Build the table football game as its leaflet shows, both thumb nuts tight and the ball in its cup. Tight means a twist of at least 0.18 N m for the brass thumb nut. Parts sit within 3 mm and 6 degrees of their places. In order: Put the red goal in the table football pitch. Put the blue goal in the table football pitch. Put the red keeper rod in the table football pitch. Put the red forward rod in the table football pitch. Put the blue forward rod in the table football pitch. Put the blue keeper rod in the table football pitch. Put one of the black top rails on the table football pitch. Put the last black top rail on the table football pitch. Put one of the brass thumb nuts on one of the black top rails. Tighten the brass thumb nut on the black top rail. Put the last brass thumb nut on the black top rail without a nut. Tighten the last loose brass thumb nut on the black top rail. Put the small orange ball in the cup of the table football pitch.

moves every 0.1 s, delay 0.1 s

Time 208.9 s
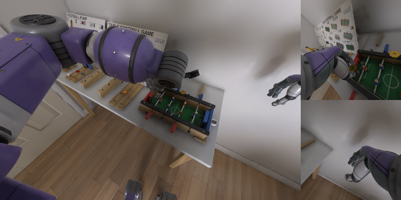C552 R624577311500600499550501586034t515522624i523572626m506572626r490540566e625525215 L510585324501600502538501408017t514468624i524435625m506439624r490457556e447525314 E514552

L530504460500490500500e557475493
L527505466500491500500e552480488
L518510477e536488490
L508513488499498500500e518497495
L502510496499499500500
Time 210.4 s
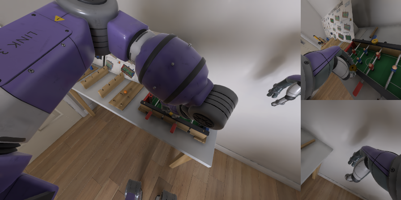C552 R624577311500600500550500586034t515522624i523572626m506572626r490540566e625525216 L524591304503600503552502415017t515469624i524435625m506439625r490457556e474516311 E514552

L501505500
L500505500
L499505501
L499504501
L499502501t501491498m500502499
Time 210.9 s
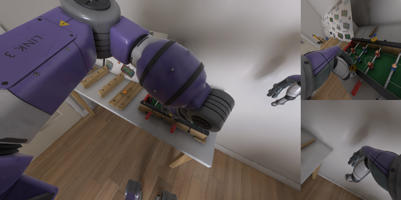C552 R624577311500600500550500586034t515522624i523572626m506572626r490540566e625525216 L524594304503600503552501415017t516469624i524435625m506439624r490457556e474518311 E514552

L500500500t501490498i498507499
Lt501489497m500502499
L499500501
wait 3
L499501501498506502500t502487496i499508497m500502499
L499501501497516503500t502486496i499509497m500503499
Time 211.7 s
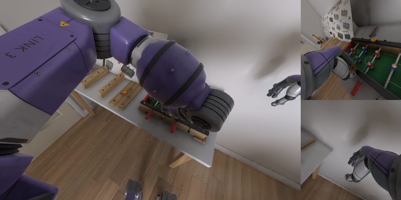C552 R624578311500600500550500586034t515522624i523572626m506572626r490540566e625525216 L524594304502600503551501414016t515469624i523435625m506440624r490457556e474518311 E514552

L500501501498532502500t501485496
L500501501499548501500t501483495i499510497m500504499e470483503
L500501500499555501500t502482495i498511497
L500500499500557500500t502483495e453486501
L500500499499556500500t502486496i498510497
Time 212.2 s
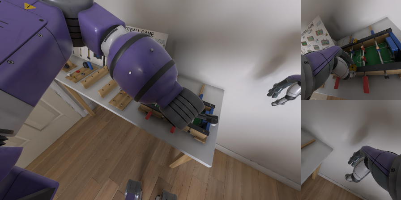C552 R624577311500600500550500586034t515522624i523572626m506572626r490540566e625525216 L524594305499600500480500402015t515467624i524434625m506440624r490457556e463512312 E514552

L500500498499556500500t502489496i499510497m500503498e451487495
L500500498499558500500t502491498i499509498m500502499
L500501497499556500500t501494498i499506498m500502499e474478490
L499501497499543499500t501498500i499503500m500501500e489482492
L499501496499527499500t500501500i499500500m500501500e496491496
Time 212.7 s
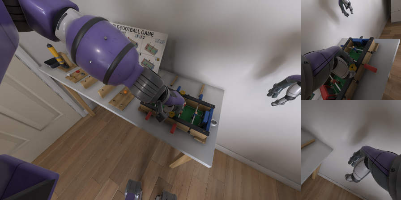C552 R624577311500600500550500586034t515522624i523572626m506572626r490540566e625525215 L524594305499600501407500463016t514467624i524433626m506438625r490457556e441504309 E514552

L500501494499507500500t501502500i500499500m500501500e493510502
L500502493498489500500t501503500m500500499
L500502494498468500500t501503500i500498500m501500499
L500502496499452500500t500504500i500496500m501499499e514530510
L500501498500444500500i500497500m501501499e535520510
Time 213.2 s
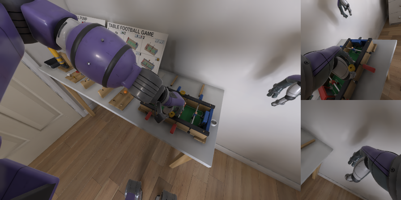C552 R624577311500600500550500586034t515522624i523572626m506572626r490540566e625525215 L524594304500600500413500450024t515470624i524430626m506433625r490457556e437509310 E514552

L500500499500441500500
L500500500500441500500i500501500m500505498e554517505
L499500500500442500500i500503500
L500500499501442501500m500504499e554512497
L500500498501444501500t501498501i500504500m500499501r500503510e548510494
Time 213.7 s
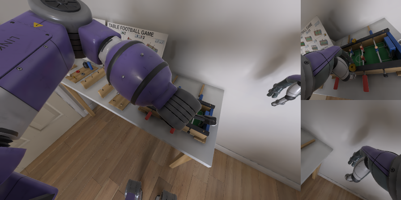C552 R624577311500600500550500586034t515522624i523572626m506572626r490540566e625525216 L524594304501600499497499400026t514473624i524430626m506435624r490457556e458519314 E514552

L501499498501455501500t501497500i500501499m500497501
L501499499501472501500t500496500
L500500500500494501500t501491498i499506499m500504499r500500502
L500500500500513500500t502478492i498514497m499512496r500499498
L500500500500534500500t504466483i497521493m499519492r500500497e481486503
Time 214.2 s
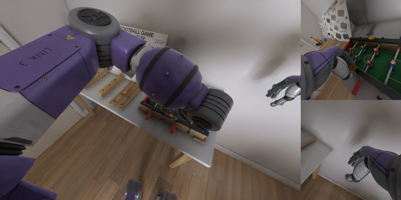C552 R624578311500600500550500586034t515522624i523572626m506572626r490540566e625525216 L524595304500600500545500411019t515468624i524432625m506435624r490460566e473524312 E514552

L500500500500549500500t505464480i497523491m499516492r500500497
L501500500500556500500t505466482i497525491m500514494r500500497e458480504
L501499500500557499500t506468484m500512495r500500497
L502499499499557499500t506471486i497524492e448485497
L503499497499557500500t506475489i497519494m499510496r500499497
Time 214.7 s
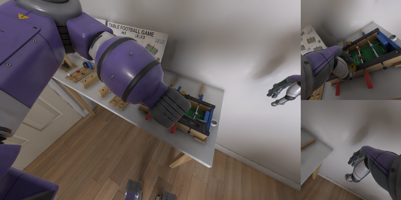C552 R624577311500600500550500586034t515522624i523572626m506572626r490540566e625525215 L524594304499600501458501409012t513464622i524432625m507440623r490460561e455516313 E514552

L502499495499557500500t505481492i497516495m499507497e460482491
L502500494498555500500t504488496i498511497m500505498r500500498e477476490
L502499494498544500500t501496499i500504499m501502499r500501501e492477492
L502499493498526499500t500501500i501500500m501501500r500501502e503482495
L501500493498506499500i501499500m501500500e501497499
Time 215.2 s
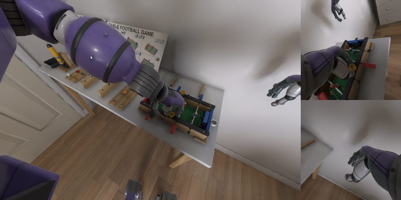C552 R624578311500600499550501586034t515522624i523572626m506572626r490540566e625525215 L524594305499600502403500476015t512466623i524432626m506438624r490460559e438505309 E514552

L500500493498487500500t502501500i500498500m501500499e494516504
L499501494499466500500t502501500i500497500m501500499e497529508
L500501497499450500500t502505500i500496500m500500498r500500501e514530510
L500501499499442500500t502507501i500499500m500501499r500500503
L499501500500441500500t502506501i499502500r500500504e547519508
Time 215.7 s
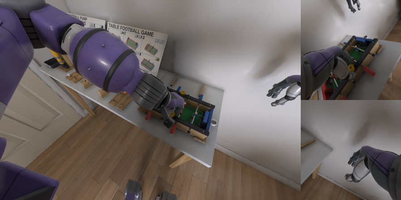C552 R624577311500600500550500586034t515522624i523572626m506572626r490540566e625524216 L524594304500600500425500433026t513470623i525428626m507430625r490460561e439512312 E514552

L499501500500442500500r500500504
L501501500501441500500i499503500e556516502
L500501499501442501500m499500500r500500502
L500500499501444501500t501498500m500502500e543520496
L500499499500456501500t501496501m500504501e531511495
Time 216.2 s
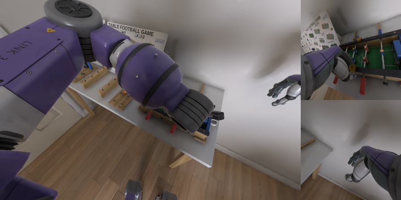C552 R624577311500600500550500586034t515522624i523572626m506572626r490540566e625525216 L524594304500600500518500402028t514474624i524431626m506432625r490460566e463522314 E514552

L500500500500473501500e521495495
L499501500500494501500t500496500m500504500
L500500500501513500500t501490497i500508498m500505498r500500499
L500500500500533500500t502477492i499514497m499510496r500500497
L500500500500548500500t502475490i498516496m499511495
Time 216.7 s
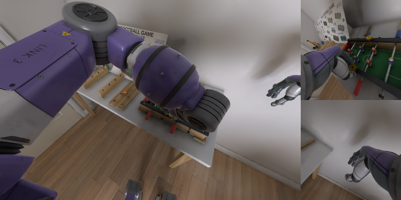C552 R624578311500600500550500586034t515522624i523572626m506572626r490540566e625525216 L524595304500600500535500406018t515468624i524432625m506438624r490460566e471523312 E514552

L500499500500555500500t503474489i498517495m499510495r500500497
L500499499500556500500r500500497e451486501
L501500498499557500500t503478491m500508496e446485498
L501499497499558500500t503481493i497515495m500507497r500500497e447485494
L501499496499557500500t504484494i497513496m501506497r500499497e459481491
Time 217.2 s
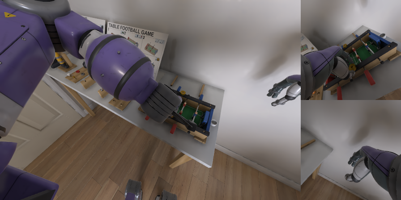C552 R624577311500600500550501586034t515522624i523572626m506572626r490540566e625524215 L524594304499600501441500419014t514465623i525433626m505439624r490460561e449515313 E514552

L501500496499556500500t503489496i498510497m501505498r500500498
L500499495498542499500t501496499i500504499m500502499r500500501e489481492
L500499494498527499500t500501500i501500500m500501500e495493496
L500499494498506500500t501501500i501499500m500500499r500500502e493511501
L500500495498486500500t502502500i500499500m500500499e493522504
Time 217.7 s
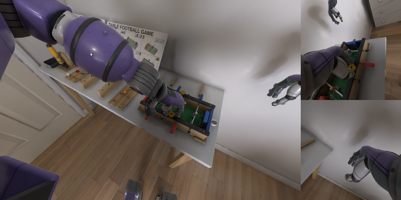C552 R624577311500600499550501586034t515522624i523572626m506572626r490540566e625525215 L524593304500600502402500480018t512467623i525432626m505436625r490460560e436506309 E514552

L500502495499466500500t502502500i500498500m500501499e501530507
L500501497499451500500t501503500i500496500m500501499e517529509
L500500499499443500500i500497500m501503498
L500500501500441500500i500499500e548519509
L500500500500441500500i500502500m500505498e557514505
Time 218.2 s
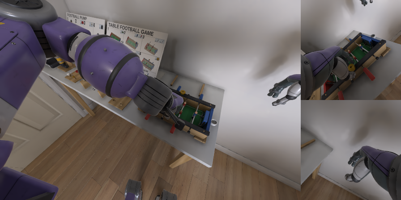C552 R624577311500600500550500586034t515522624i523572626m506572626r490540566e625525215 L524593304500600500440500420025t514470623i525428626m505432625r490460561e441518313 E514552

L501500500501441500500i500502500e560509501
L500501499501441501500m500503499
L500501499500443501500m500501500e548512495
L500500499500457501500t500502500m500499501r500500501e535500494
L500499499501471501500t500503501i500501500m500497502r500500502e525493494
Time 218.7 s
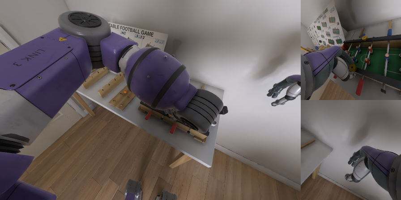C552 R624577311500600500550500586034t515522624i523572626m506572626r490540566e625525216 L524594304501600499535499406022t514470623i525430626m505436623r490460561e467526313 E514552

L499499499501485501500t501504501i499501500m501497502r500500504
L499500500500494501500m501497501
Lr500500503
Li500501499
Lt500498500i500505499m500503500
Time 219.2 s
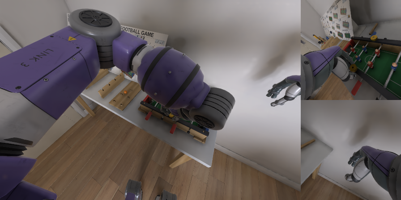C552 R624578311500600500550500586034t515522624i523572626m506572626r490540566e625525216 L524594304500600500552500415028t515474624i524431626m506432625r490460565e473525312 E514552

L502501502t500496500i500506500m500505500
L503501503500501500500i500504500
L503501502500508500500t500496500i500498500m500503500
L501500501500518500500t501493499i499504499m500503499e491490502
L500500501500534499500t503480494i498511497m500509496r500500497
L500500501500548499500t504472489i498516495m500513494e467480504
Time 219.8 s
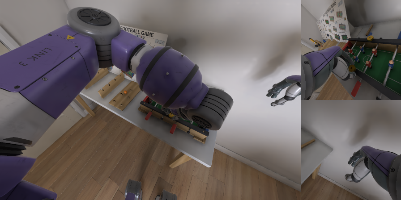C552 R624578311500600500550500586034t515522624i523572626m506572626r490540566e625525216 L525595304500600500541500409020t515471624i524434625m506437625r490460566e472523312 E514552

L500499501500555500500t504471488
L500499500500557500500t504469487i498515495m499514494r500500497
L500499500500557500500m499515494e447487498
L500499500500558499500t503473489i497514496m499513495r500500497e447484494
L500500499499556500500t503477491i497512496m500510496r500499497
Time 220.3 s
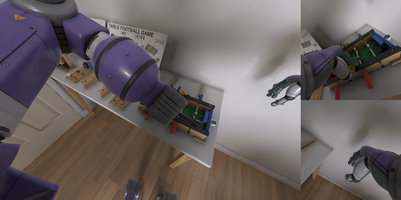C552 R624578311500600500550500586034t515522624i523572626m506572626r490540566e625525216 L525594305499600500449500414016t515468624i525437625m505438625r490460561e450515313 E514552

L501500499499554500500t502484495i498509498m500507497r500500498e475478491
L501499498499542499500t500495499i500503499m501503499r500500501
L501499498499526499500t500501500i501500500m501500500
L501500498499506500500t500501500i501499500m500499500
L501500498500486500500t501501500i500498500
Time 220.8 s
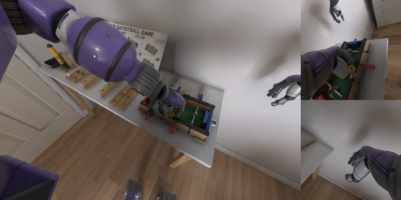C552 R624578311500600500550500586034t515522624i523572626m506572626r490540566e625525215 L525594305500600500402500478019t514470624i524436625m505437625r490459560e440504309 E514552

L500500498500466500500t501501500i500497500m500498500
L500500500500450500500t501504499i500496499m500497499e511531510
L500500501500443499500t500503500i500498500m500498499
L501500500500441499500m500498499e546516508
L500500500501442500500t500501500m500499500r500500501
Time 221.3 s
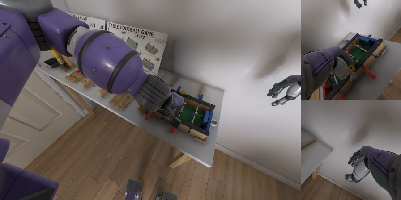C552 R624577311500600500550500586034t515522624i523572626m506572626r490540566e625525216 L525594304500600499433499426026t515474624i525432625m505433625r490459560e443515313 E514552

L500500500501441501500t500501500m501499500r500500503e556517501
L500500500501441501500i499500500r500500504e552519498
L501499500501445500500t500498501i499503500m501501501r500500505
L500500499501457500500t500496501i499506500m500504501e531512495
L500499499501472501500e522497495
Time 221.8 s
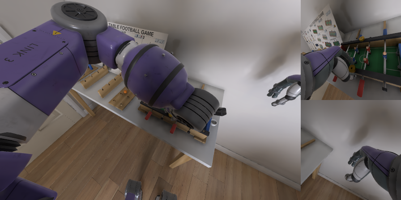C552 R624577311500600499550501586034t515522624i523572626m506572626r490540566e625525216 L524594305501600499528499404028t515475624i524432626m506432625r490459564e467524313 E514552

L500500499501493501500t500498500i500501500
L500500499500513500500t502485495i499507497m500506497r500500498e496490500
L500500500500534500500t503474491i498513496m500510495r500500497
L500500501500548500500t502477492i498513496
L500499501500555500500t502479493i498512496m500507497r500500497
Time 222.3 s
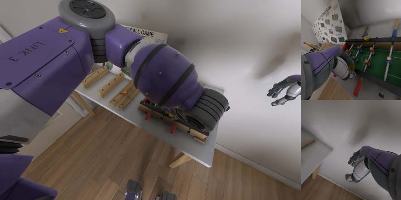C552 R624577311500600500550500586034t515522624i523572626m506572626r490540566e625525216 L524594304500600500527500404018t515469624i524436625m506437624r490459565e469521312 E514552

L501499500500557500500t503477492i498513496m500508497r500500497
L501498500500556499500t504476490i498514495e446488498
L501498500500557499500t504474490i498515495m500510496r500500497e448485494
L501498499500557500500t504476491
L501499498499555500500t503482495i498511497m500507498e477474490
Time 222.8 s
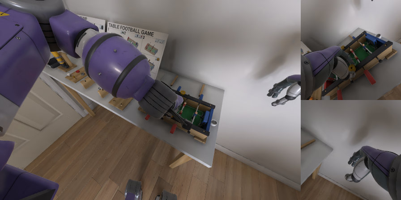C552 R624577311500600500550500586034t515522624i523572626m506572626r490540566e625525215 L524594305499600500433500426017t514468624i524436625m506438624r490459561e444514313 E514552

L501499498499543499500t502494498i499504499m500502499r500500501
L501499497499526499500t501501500i500499500m500499500e498486496
L501499497499505499500t501501500i500499500m500499500
L500500497499487500500t501502500i500498500m500498500r500500501
L500500498499467501500t501502500i500498500m500498500
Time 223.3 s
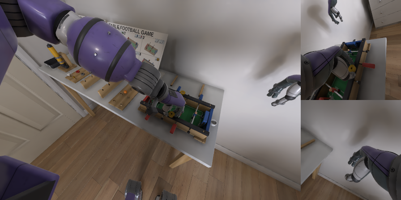C552 R624577311500600500550500586034t515522624i523572626m506572626r490540566e625525215 L525594305500600501403500477021t513471624i524434626m506436625r490459560e437507310 E514552

L500500499500450500500i500497500m500498499e513532510
L501500500500442499500t500502500m500499499e532524510
L502500500500442499500e548517508
L501501499500442500500r500500501e558514504
L500500499501442501500t501501500m500499501r500500503e559510500
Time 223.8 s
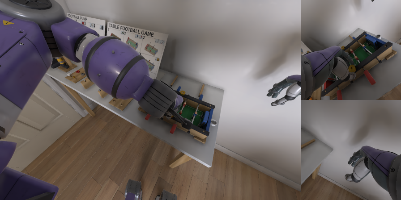C552 R624578311500600500550500586034t515522624i523572626m506572626r490540566e625525216 L525594305501600499450499413026t514473624i524431626m506433624r490459561e447519314 E514552

L500500499501441501500t501502500r500500504e555513497
L500500499501444501500t501498501i500504500m500501501r500500504
L500500499500457501500t501496500i500506499m500504500e531513495
L500500499500472501500i500506500m500505500e522496495
L500500499501494501500t500499500i500501500m500501500
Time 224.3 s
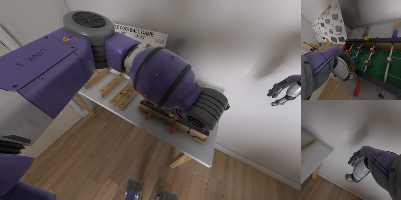C552 R624577311500600500550500586034t515522624i523572626m506572626r490540566e625525216 L525594304501600499542499409024t515472625i524434626m506433625r490459566e470526313 E514552

L500500500501513500500t502483495i498507498m500506497r500500499
L500500500500534500500t504468487i497515494m499513493r500500497
L499500501500549500500t505463482i497519492m499516492
L500499501500556500500t504469487i498517494m499512495r500500497
L500499501500557500500t504467485i498519493m500512495r500500497e449484502
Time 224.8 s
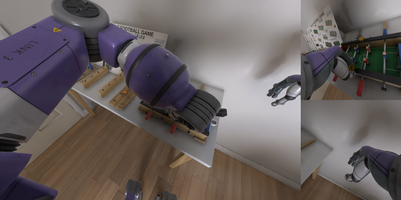C552 R624577311500600500550500586034t515522624i523572626m506572626r490540566e625525216 L525595304500600500509500400016t515468624i523436625m506438623r490459564e465520313 E514552

L501499500500556499500t504468485i497518493
L501499500500557499500t504472488i497517494m500509496r500500497e449485494
L501499499500556500500t504476490i497514495m500508497r500499497
L501500499499555500500t503483494i499510497m500505498r500500498e477473490
L501499499499544499500t501494498i500504499m501502499r500500501
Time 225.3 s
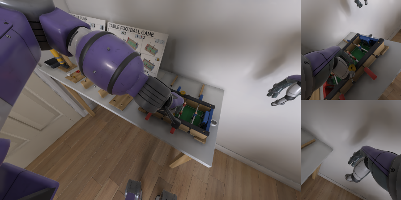C552 R624578311500600500550500586034t515522624i523572626m506572626r490540566e625525215 L525595305499600501420500440015t513468623i524436625m505438624r490459559e441513312 E514552

L501499498499525499500t500501500i500499500m501500500e498487496
L501499498500506499500t500501500m500499500r500500502
L501500497499487500500t501501500i499498500m500499500
L500500498499466500500t501501500i500498500m500498500
L501500499500451500500t501502500i500497500m500497500e513532510
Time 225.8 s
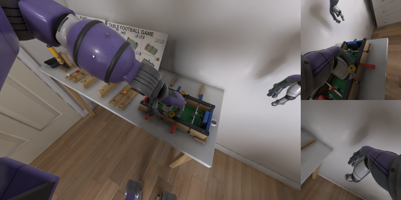C552 R624577311500600500550500586034t515522624i523572626m506572626r490540566e625525215 L525594305500600500404500471021t512470624i524434625m505436624r490459560e437509310 E514552

L501499500501444500500m500498499e535523509
L502499500501442499500m500499499e549514508
L501500500501442499500t500501500i500501500
L500500500501442500500t501502500i500501500m500500501r500501503e557511500
L500498500501441500500m501499501r500501504
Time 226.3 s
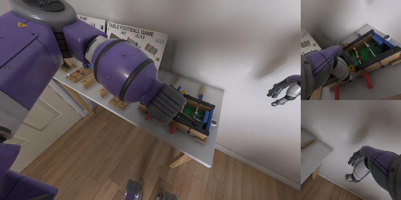C552 R624577311500600499550501586034t515522624i523572626m506572626r490540566e625525216 L525594304500600499468499405025t513472624i524431625m505433623r490459561e453520314 E514552

L501499500501444501500t501502501r500500504e545515495
L500500499500456501500m501499501e532512495
L501499500501472501500m500499501r500500502e520503496
L500499500501486500500i500499500
Lt501500500
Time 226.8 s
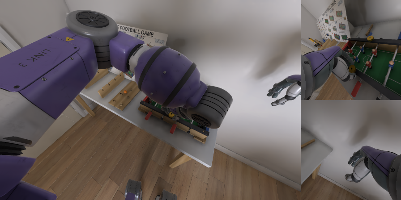C552 R624577311500600500550500586034t515522624i523572626m506572626r490540566e625525216 L525594305500600499549499413028t514475624i524432625m506431625r490460565e472525312 E514552

hold
hold
Lt500495500i500505500m500505500
hold
L501500499t500495500i500505500m500505500
Lt500496499i499501500m500501499
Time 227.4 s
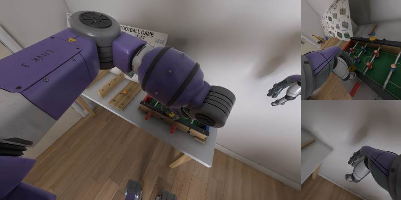C552 R624577311500600500550500586034t515522624i523572626m506572626r490540566e625525216 L525594305500600500552500415023t515472625i524435625m506435625r490460566e473526312 E514552

L500500500t502482494i498507497m500507496r500500498
Lt503471488i498514495m499513494r500500497
L500500500500504500500t503469486i498515494m499514493
L500499501500512500500t504467485i498517494m499515493r500500497
L499499501500526500500r500500497
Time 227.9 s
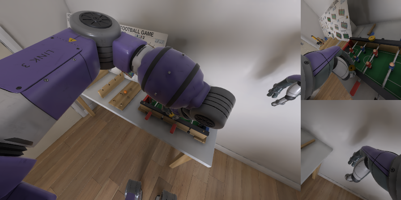C552 R624577311500600500550500586034t515522624i523572626m506572626r490540566e625525216 L525594304500600500549500413016t515468623i524436625m505437624r490460563e473526312 E514552

L499499501500542500500e473481504
L500500501500552500500t503471487i497516494m501513494r500499497
L500500501500556500500t502474489i497514495m501511495e454482502
L500499501500557500500t502477491i497512496m501509496r500499497
L501499500500558499500t502478492i497511497m500509497r500499497e446485496
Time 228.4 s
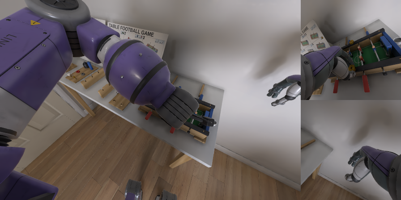C552 R624577311500600500550500586034t515522624i523572626m506572626r490540566e625525216 L525594305499600500469500405016t515468624i525436625m506437624r490459559e458518314 E514552

L501500499500558499500t503480493i498510497m500508497
L501500498500558500500r500499498e466479491
L501500498499549500500t502490497i499505498m500505498r500499500
L501500498499534499500t501500500i499500500m500501500r500501501
Lt500501500i500499500m500499500e498495498
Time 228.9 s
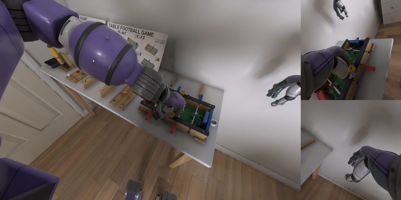C552 R624578311500600500550500586034t515522624i523572626m506572626r490540566e625525215 L525595305499600500404499471018t514469624i524436625m506437624r490457556e439508310 E514552

L501500498499496499500t500501500i500498500m500498500r500501501
L500501498499476500500t501501500i500498500m500498500
L500500500500458500500t501502500i500497500m500498500e504530508
L501499501500447500500i500499500m500498499
L501499501501442500500e542519509
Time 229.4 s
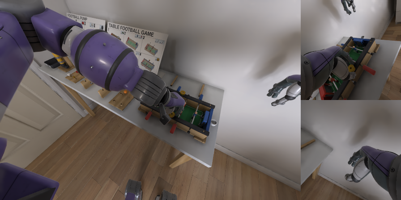C552 R624577311500600500550500586034t515522624i523572626m506572626r490540566e625525216 L525595304500600499419499441024t514472624i524433625m506433625r490459557e438514312 E514552

L501500500501441500500i500501500
L501499499501442500500t500502500i500500501m500500501r500501503e557511502
L501499500501441500500i500499500m500501501e557509498
L501499501502442500500
L500500499501450501500t501496501i500505500m500503501r500500506e538516495
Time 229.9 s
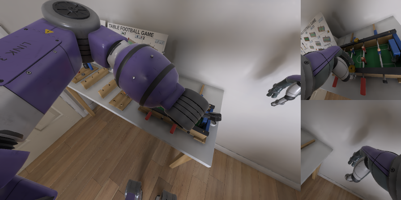C552 R624578311500600500550500586034t515522624i523572626m506572626r490540566e625524216 L525595305500600499509499400027t514474624i524433625m506432625r490460560e462522314 E514552

L500498499501464501500i500504500m500504500e526503495
Lm500504500e515493496
L500499500501504500500t501496498i499501499m500501499
L500500500500524500500t502486495i499506498m500505498r500500498
L500500500500542500500t502481493i498509497m500507496r500500497
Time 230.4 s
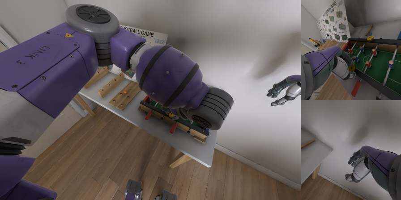C552 R624578311500600500550500586034t515522624i523572626m506572626r490540566e625525216 L525594304500600500542500409020t515471624i524435625m506436625r490460566e473523312 E514552

L500499500500553500500t502478492i498512496m500510496
L500499500500556500500t503470487i498516494m500514494r500500497
L501499500500556499500t503466484i497518493m499516493r500500497e448485500
L501499500500557499500t504463481i497520493m499517492
L501499500500557500500t505464482i497518493r500499497e452485493
